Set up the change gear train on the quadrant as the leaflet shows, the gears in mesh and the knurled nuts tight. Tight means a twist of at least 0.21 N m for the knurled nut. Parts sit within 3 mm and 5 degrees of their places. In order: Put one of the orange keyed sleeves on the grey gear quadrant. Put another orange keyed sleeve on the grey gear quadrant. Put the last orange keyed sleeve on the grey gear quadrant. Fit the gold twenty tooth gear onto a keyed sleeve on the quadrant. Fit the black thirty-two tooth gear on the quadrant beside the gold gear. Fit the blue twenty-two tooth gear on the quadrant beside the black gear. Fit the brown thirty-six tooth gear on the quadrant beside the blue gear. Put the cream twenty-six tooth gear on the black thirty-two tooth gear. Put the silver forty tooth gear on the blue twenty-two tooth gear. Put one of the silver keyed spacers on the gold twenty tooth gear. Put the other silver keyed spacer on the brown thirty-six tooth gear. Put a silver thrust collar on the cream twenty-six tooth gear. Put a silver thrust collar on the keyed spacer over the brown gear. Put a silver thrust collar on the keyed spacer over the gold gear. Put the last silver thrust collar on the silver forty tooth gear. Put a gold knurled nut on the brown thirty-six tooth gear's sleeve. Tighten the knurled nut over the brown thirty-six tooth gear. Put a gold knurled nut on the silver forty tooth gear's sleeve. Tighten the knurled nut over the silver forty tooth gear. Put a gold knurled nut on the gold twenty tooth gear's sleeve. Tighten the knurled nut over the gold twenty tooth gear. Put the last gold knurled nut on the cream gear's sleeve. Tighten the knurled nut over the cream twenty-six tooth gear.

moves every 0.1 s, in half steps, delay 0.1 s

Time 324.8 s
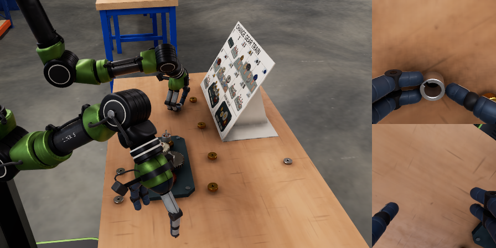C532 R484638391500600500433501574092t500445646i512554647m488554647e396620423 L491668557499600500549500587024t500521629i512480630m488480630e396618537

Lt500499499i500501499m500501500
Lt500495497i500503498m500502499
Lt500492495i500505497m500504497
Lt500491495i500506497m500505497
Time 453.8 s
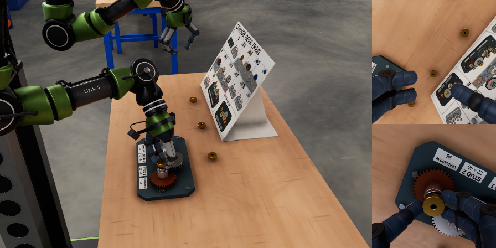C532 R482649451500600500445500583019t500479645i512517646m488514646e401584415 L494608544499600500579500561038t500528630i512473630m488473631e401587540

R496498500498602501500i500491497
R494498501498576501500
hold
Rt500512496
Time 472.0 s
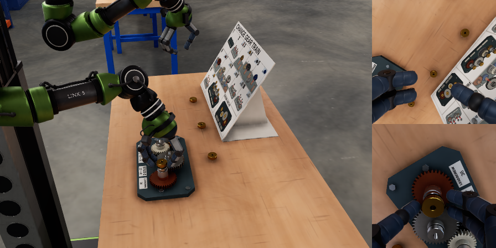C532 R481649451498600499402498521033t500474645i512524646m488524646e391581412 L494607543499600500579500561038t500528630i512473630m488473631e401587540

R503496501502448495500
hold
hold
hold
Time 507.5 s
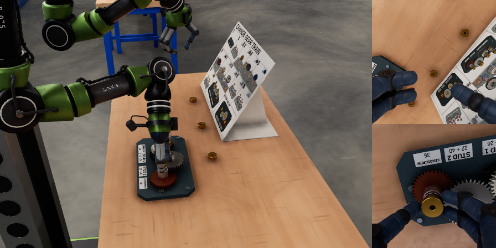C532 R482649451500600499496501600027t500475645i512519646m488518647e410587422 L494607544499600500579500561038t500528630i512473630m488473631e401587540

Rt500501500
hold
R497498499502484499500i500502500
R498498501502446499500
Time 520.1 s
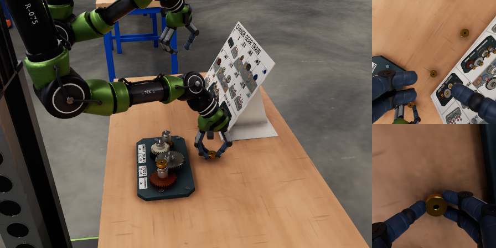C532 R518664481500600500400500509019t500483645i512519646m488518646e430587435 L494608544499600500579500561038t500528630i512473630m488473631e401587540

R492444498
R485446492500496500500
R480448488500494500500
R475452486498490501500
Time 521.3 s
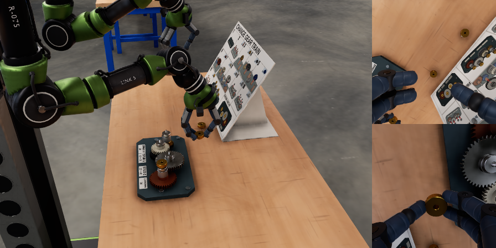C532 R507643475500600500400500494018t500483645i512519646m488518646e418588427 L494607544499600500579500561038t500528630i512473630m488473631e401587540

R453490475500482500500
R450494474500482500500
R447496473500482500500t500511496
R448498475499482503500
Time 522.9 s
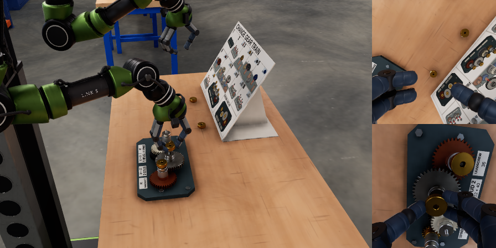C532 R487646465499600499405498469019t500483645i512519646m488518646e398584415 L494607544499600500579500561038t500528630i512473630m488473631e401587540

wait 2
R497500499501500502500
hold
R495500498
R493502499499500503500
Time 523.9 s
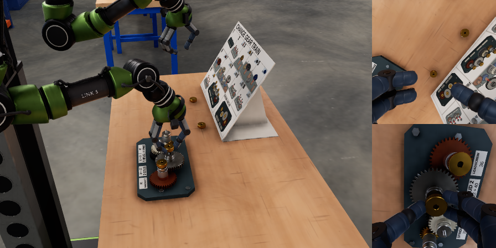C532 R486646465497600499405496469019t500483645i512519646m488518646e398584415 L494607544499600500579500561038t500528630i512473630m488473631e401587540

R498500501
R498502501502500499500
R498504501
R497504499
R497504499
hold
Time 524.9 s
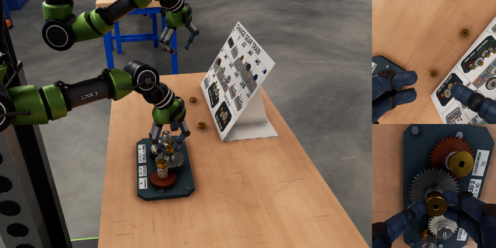C532 R486648465497600499405497469019t500483645i512519646m488518646e398584415 L494607544499600500579500561038t500528630i512473630m488473631e401587540

hold
hold
R497498499500516500500
R497500499500532500500t500510497i500488496m500489496
R499500498500544500500
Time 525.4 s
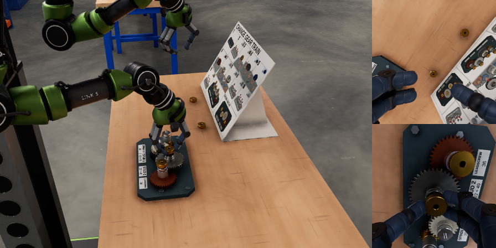C532 R486648465497600499405497470018t500483645i512519646m488517646e398584415 L494607544499600500579500561038t500528630i512473630m488473631e401587540

R499500498500550500500
R499498498500552500500
R501500497500552500500
R501500497500552500500
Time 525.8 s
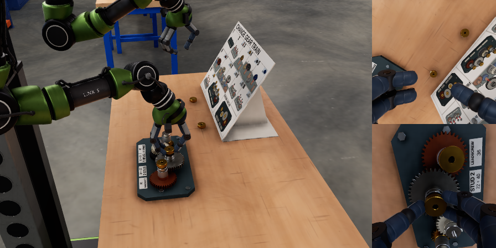C532 R487648465497600500400497495019t500482645i512518646m488517646e400584415 L494607544499600500579500561038t500528630i512473630m488473631e401587540

R499500498500552500500
R499500498500552500500
R499500498500552500500
R499500498500552500500
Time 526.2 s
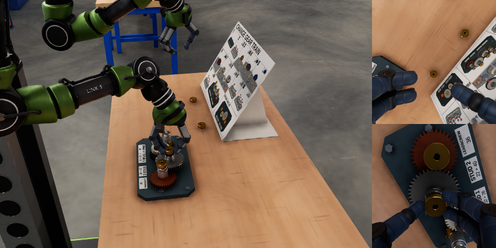C532 R487648465497600502403497523018t500482645i512518646m488517646e403585416 L494607544500600500579500561038t500528630i512473630m488473631e401587540

R499500498498552501500
R497500499498552501500
R497500499500552500500
R497500499500552500500
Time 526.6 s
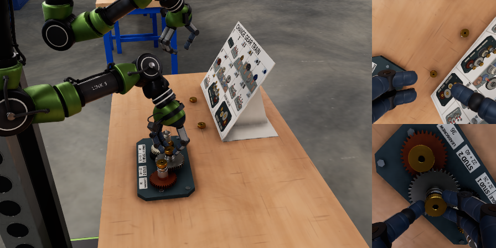C532 R487648465497600502413497550018t500482645i512518646m488517646e406586417 L494607544500600500579500561038t500528630i512473630m488473631e401587540

R497502499500552500500
R497502499498552501500
R497502499498552501500
R497502499500552500500
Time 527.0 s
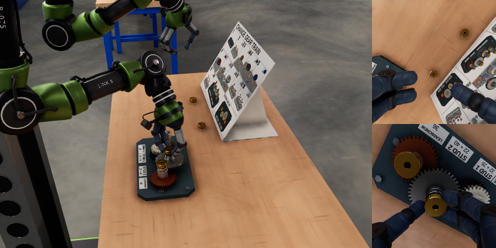C532 R487649465498600503431497572018t500482645i512518646m488517646e410587420 L494607544499600500579500561038t500528630i512473630m488473631e401587540

R497502499500552500500
R497502499500552500500
R497502499500552500500
R497502499500552500500
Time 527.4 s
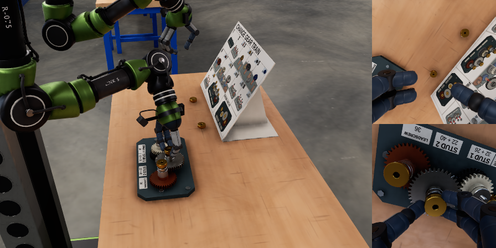C532 R487649464499600503454497589018t500482645i512518646m488517646e413587423 L494607544500600500579500561038t500528630i512473630m488473631e401587540

R497504499500550500500
R497504499500536500500
hold
R497502499501508502500
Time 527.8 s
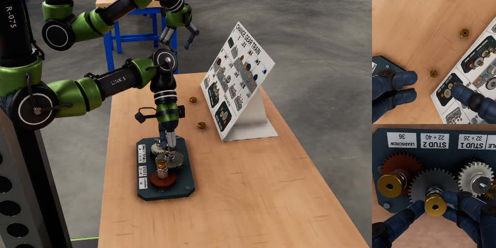C532 R487649464501600503479497598018t500482645i512518646m488517646e416587425 L494607544500600500579500561038t500528630i512473630m488473631e401587540

hold
hold
hold
Rt500506498i500495498m500495498
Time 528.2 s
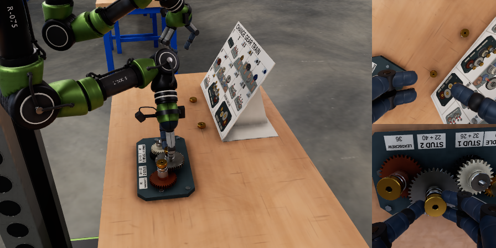C532 R487649464500600503483497598018t500482645i512518646m488516646e416588426 L494608544499600500579500561038t500528630i512473630m488473631e401587540

Rt500499500i500499500m500499500
Rt500498500i500501500m500502500
Rt500497500i500503500m500503500
Rt500497500i500504500m500504500
R497502499t500496500i500505500m500505500
Rm500505500
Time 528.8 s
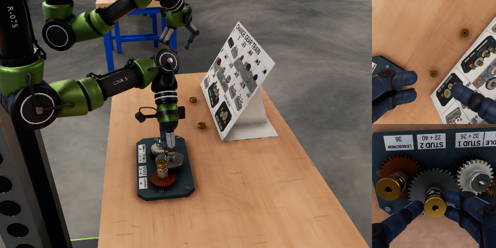C532 R487649464500600503483497598026t500478645i512521646m488520646e416588426 L494608544499600500579500561038t500528630i512473630m488473631e401587540

hold
Rt500499500
Rt500499500
R497498499500480500500
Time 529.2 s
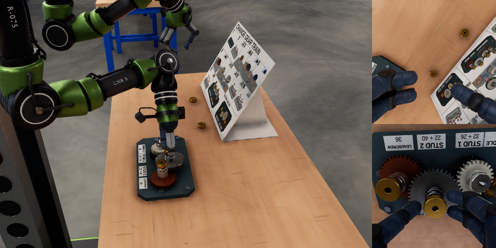C532 R486649464500600503482497598032t500475645i512524646m488524646e416588426 L494607544500600500579500561038t500528630i512473630m488473631e401587540

R497498499499442498500
R497498499499408498500
R498496501498386496500
R496496500498378496500
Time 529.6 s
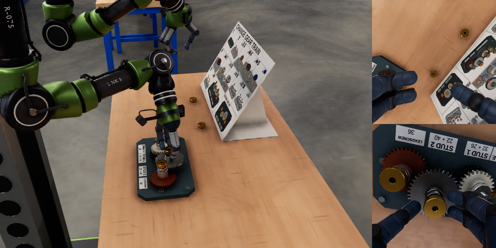C532 R486649464499600503453497588033t500474645i512524646m488524646e414587423 L494608544499600500579500561038t500528630i512473630m488473631e401587540

R496496500498374496500
R498496501500374496500
R498496501500374496500
R499496503499376494500
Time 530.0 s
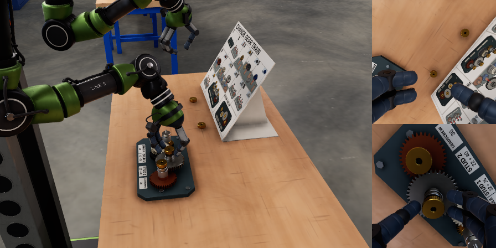C532 R486649465498600501408497539033t500474645i512524646m488524646e406586416 L494607544499600500579500561038t500528630i512473630m488473631e401587540

R499496503500376496500
R501496502502396495500
R502496499502430495500
hold
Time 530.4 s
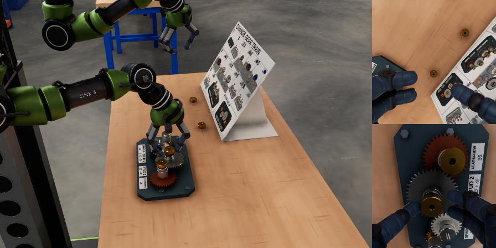C532 R486649465499600500403499477033t500474645i512524646m488524646e398584414 L494607544499600500579500561038t500528630i512473630m488473631e401587540

hold
hold
hold
hold
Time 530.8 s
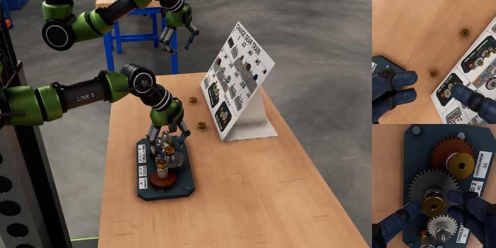C532 R486648465500600500406500467033t500474645i512524646m488524646e396583414 L494607544499600500579500561038t500528630i512473630m488473631e401587540

Rt500505500i500496500m500496500
hold
Rt500505500i500496500
Rt500505500i500496500m500496500
Rt500499500i500496500m500496500
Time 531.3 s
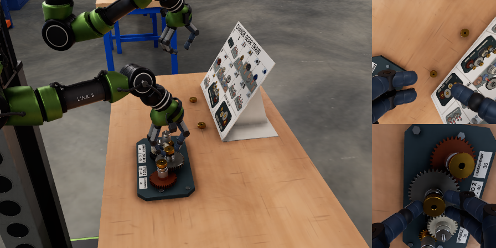C532 R486648465500600500406500467025t500479646i512521646m488521646e396583414 L494607544499600500579500561038t500528630i512473630m488473631e401587540

Rt500499500i500496501
Ri500496500m500496500
Ri500501500
R498500501500514500500m500499501
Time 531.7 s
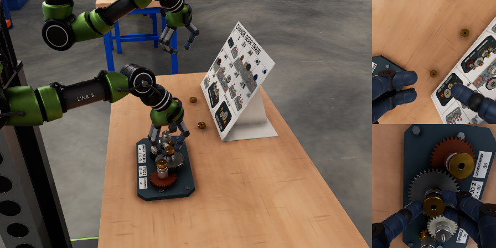C532 R486648465500600500406500467023t500478646i512517647m488517646e396583414 L494607544499600500579500561038t500528630i512473630m488473631e401587540

R498500501500544500500t500506498i500495498m500498499
R498500501500574500500t500511497i500491498m500495498
R499498498500594500500t500508497i500493498m500496498
R499498498499602498500t500509497i500494498m500496498
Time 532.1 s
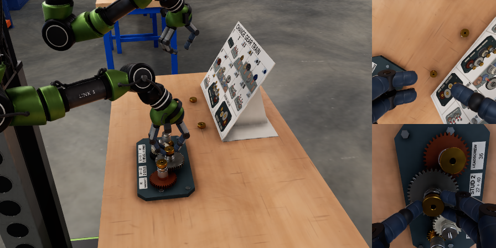C532 R486648465500600500400500491020t500479645i512516646m488516646e398583413 L494607544499600500579500561038t500528630i512473630m488473631e401587540

R497500499499606498500t500510497i500493498m500496499
R497500499499606498500m500495499
R497498499499606498500t500511497i500492498
R497498499499606498500t500512496i500492497m500494498
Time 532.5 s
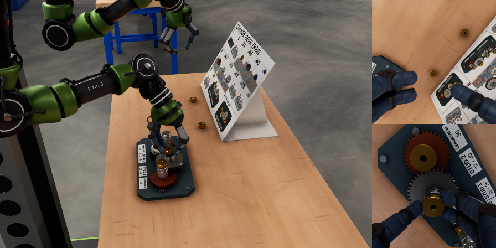C532 R486649465500600501411500546019t500479645i512516646m488515646e405585415 L494608544499600500579500561038t500528630i512473630m488473631e401587540

R497498499497606499500i500491497
R497498499498606501500t500513495m500493497
R498498496498606501500
R498498496498592501500
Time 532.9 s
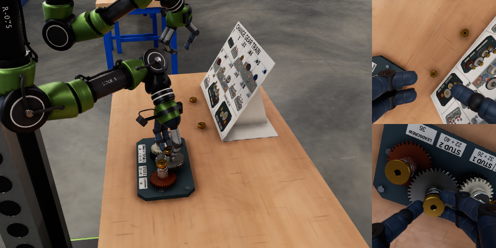C532 R486649465501600500451500587019t500480645i512516646m488515646e412587421 L494608544499600500579500561038t500528630i512473630m488473631e401587540

R496498497498560501500
hold
Rt500511496i500489496 L497498499
R496498497500504500500
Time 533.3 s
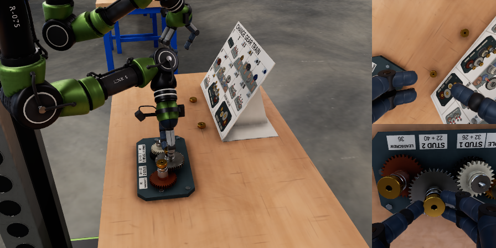C532 R486649465500600500481501598019t500480645i512516646m488516646e417588426 L494608544499600500579500561038t500528630i512473630m488473631e401587540

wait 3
Rt500506498i500494498m500496499
Rt500501500i500499500m500499500
Rt500499500i500501500m500501500
R497498499t500497500i500502500m500503500
Rt500496500i500503500m500504500
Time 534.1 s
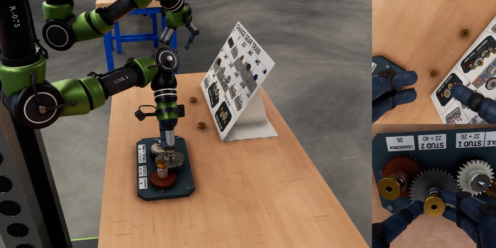C532 R486648465500600500483500599021t500479645i512517647m488517646e417588426 L494607544499600500579500561038t500528630i512473630m488473631e401587540

Rt500496500i500504500
Rt500499500m500503500
Ri500504500m500503500
Rt500501500i500503500m500503500
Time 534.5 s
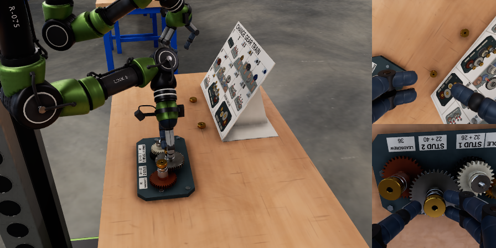C532 R486648464500600499483501598029t500475645i512521647m488521646e417588426 L494607544500600500579500561038t500528630i512473630m488473631e401587540

Rt500499500
R497498499500482500500m500502500
R497500499500446500500
R497500499500412500500
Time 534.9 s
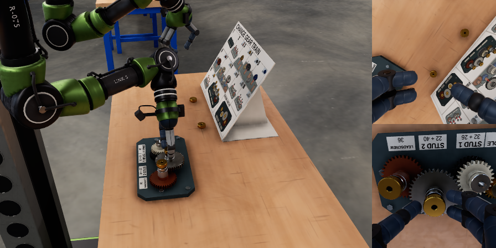C532 R486648465500600500481501598032t500475645i512524647m488524646e417588426 L494607544499600500579500561038t500528630i512473630m488473631e401587540

R497500499500388500500
R497498499500378500500
R497498499501374497500
R497498499501374497500
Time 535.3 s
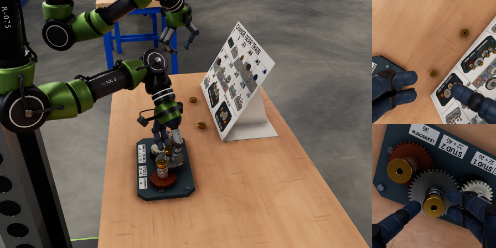C532 R486649465499600500434500575033t500475645i512524647m488524646e411587420 L494607544499600500579500561038t500528630i512473630m488473631e401587540

R497498499501374497500
R497498499501374497500
R497498499502376499500
R500498500503392496500
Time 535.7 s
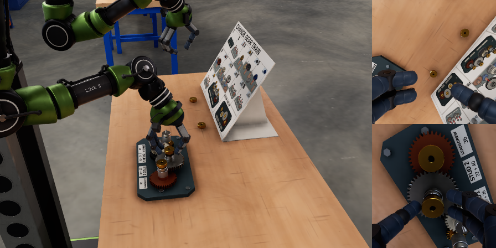C532 R486649465499600499401499516033t500474645i512524647m488524646e402584414 L494607544499600500579500561038t500528630i512473630m488473631e402587540

R503496501503428496500
hold
hold
R499500498502494499500
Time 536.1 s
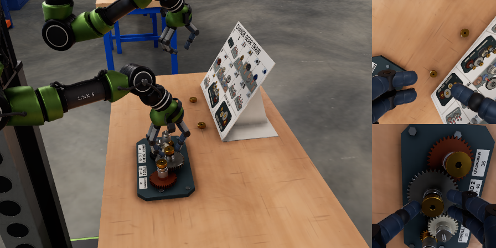C532 R486648465500600500405500469033t500474645i512524647m488524646e396583414 L494607544500600500579500561038t500528630i512473630m488473631e402587540

hold
R497500499
hold
Rt500504500i500494499m500495500
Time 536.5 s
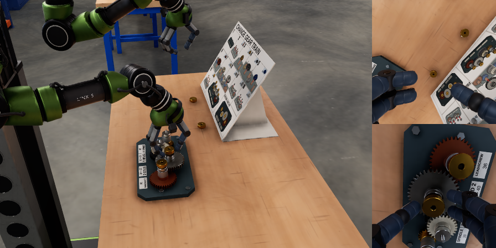C532 R486648465500600500406500467033t500474645i512524647m488524646e396583414 L494607544499600500579500561038t500528630i512473630m488473631e402587540

hold
Rt500504500i500495500
Rt500499500i500496500m500495500
Ri500496500m500495500
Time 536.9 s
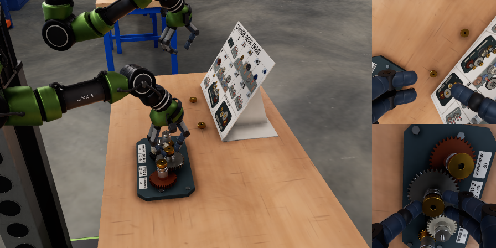C532 R486648465500600500406500467025t500477645i512519646m488520646e396583414 L494607544499600500579500561038t500528630i512473630m488473631e402587540

Ri500495500
Ri500495500m500495500
Ri500501500m500495500
R500498500500512500500t500502499i500498499m500499499
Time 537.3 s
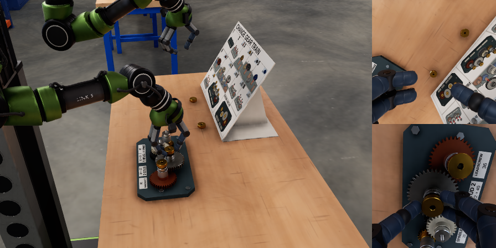C532 R486648465500600500406500467023t500476645i512516647m488516647e396583414 L494607544500600500579500561038t500528630i512473630m488473631e402587540

R500500500500542500500t500506498i500495498m500497498
R501500502500572500500t500506499m500496498
R498500501499592498500m500495498
R498498501499602498500t500506498i500495498m500494498
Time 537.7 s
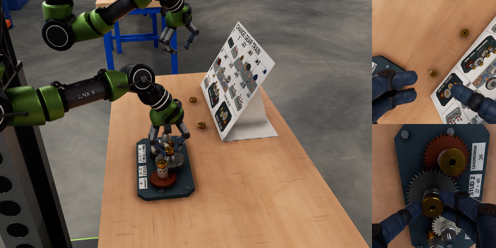C532 R486649465499600500401499489021t500477645i512515646m488515646e397583413 L494607544499600500579500561038t500528630i512473630m488473631e402587540

R500498500499606498500t500507498i500494498m500494498
R500498500499606498500
R500498500499606498500
R500498500499606498500
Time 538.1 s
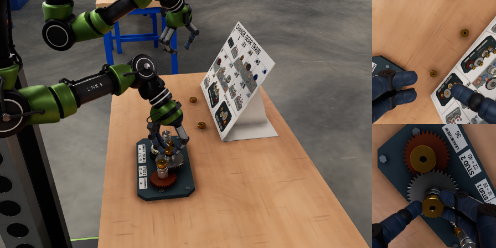C532 R486649465500600500410500544020t500478645i512514646m488515646e404585415 L494607544499600500579500561038t500528630i512473630m488473631e401587540

R500498500497606499500t500508498m500493498
R499498498498606501500
R499498498498606501500t500507498m500494498
R499498498498594501500
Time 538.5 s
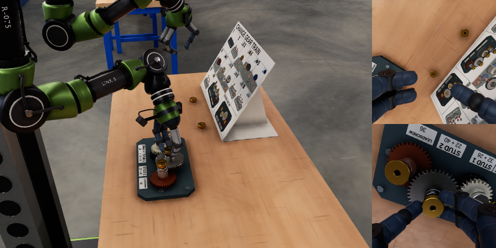C532 R486649465501600500449500586020t500478645i512515646m488515646e412587421 L494607544499600500579500561038t500528630i512473630m488473631e401587540

R499498498498564501500t500507498i500493498m500492497
hold
hold
Rm500493498
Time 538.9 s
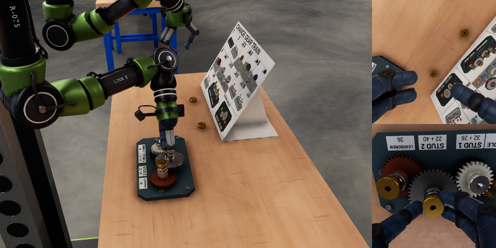C532 R486649465500600499481501598020t500478645i512515646m488515646e417588426 L494607544499600500579500561038t500528630i512473630m488473631e401587540

Rt500508497i500492497m500492497
Rt500509497i500491497m500491497
Rt500506498i500495498m500494498
Rt500501500i500499500m500499500
Rt500498500i500501500m500501500
Rt500497500i500502500m500502500
Rt500496500i500503500m500503500
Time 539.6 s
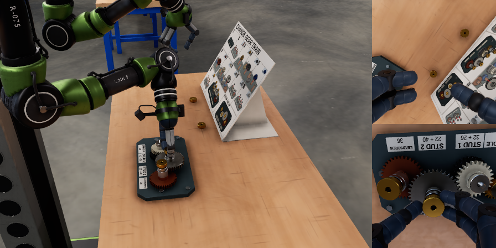C532 R486648465500600499482501598022t500477645i512516647m488517647e418588426 L494607544499600500579500561038t500528630i512473630m488473631e401587540

Ri500504500m500503500
Rt500499500m500503500
Rt500502500i500503500m500503500
R498500501500486500500t500501501i500505500m500504500
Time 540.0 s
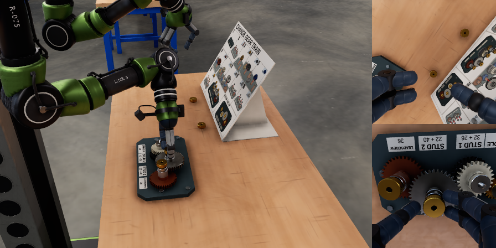C532 R486648465500600499482501598029t500474645i512520647m488520647e417588426 L494607544499600500579500561038t500528630i512473630m488473631e401587540

R498500501502450499500m500504500
R497500499502414499500
R497500499500390500500t500499500
R497498499499380498500
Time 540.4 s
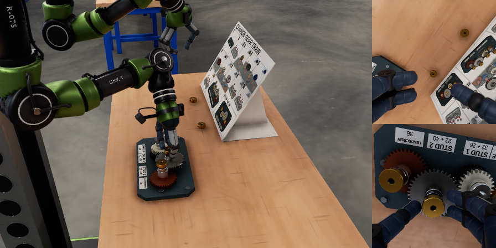C532 R486649465500600500456500590032t500475646i512524647m488524647e415587424 L494607544499600500579500561038t500528630i512473630m488473631e401587540

R497498499499376498500
R496500497501374497500
R498500496502374499500
R499498498502374499500
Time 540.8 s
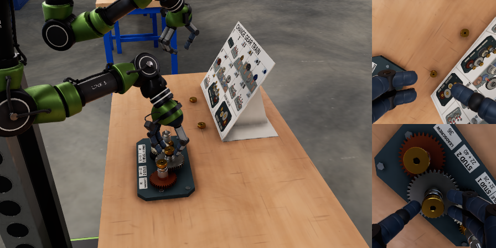C532 R486649465499600499409499542033t500474645i512525647m488525647e407586417 L494607544499600500579500561038t500528630i512473630m488473631e402587540

R499498498504378498500
R500498500503390496500
R502496499503422494500
hold
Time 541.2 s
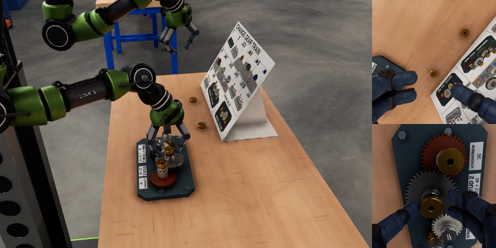C532 R485649465499600500402498479033t500474645i512525647m488525647e398584414 L494607544499600500579500561038t500528630i512473630m488473631e402587540

hold
hold
hold
hold
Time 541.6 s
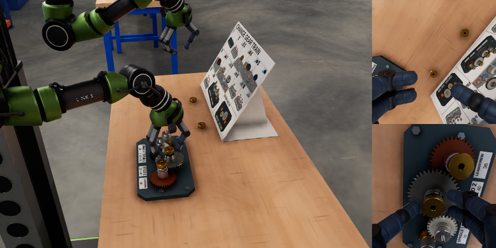C532 R486649465501600501406501467033t500474645i512525647m488525647e396583414 L494607544499600500579500561038t500528630i512473630m488473631e402587540

Rt500505500i500494500m500494500
hold
Rt500505500m500494500
Rt500499500i500494500m500494500
Rt500499500i500494500m500494500
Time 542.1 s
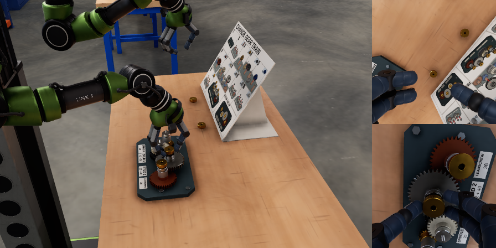C532 R486649465501600501406501467025t500478646i512520647m488519647e396583414 L494607544499600500579500561038t500528630i512473630m488473631e402587540

Ri500494500m500494500
R498500501500508500500t500501499i500499499m500498499
R498500501500534500500t500507498i500496498m500496498
R500500500498566501500t500512497i500493497m500492497
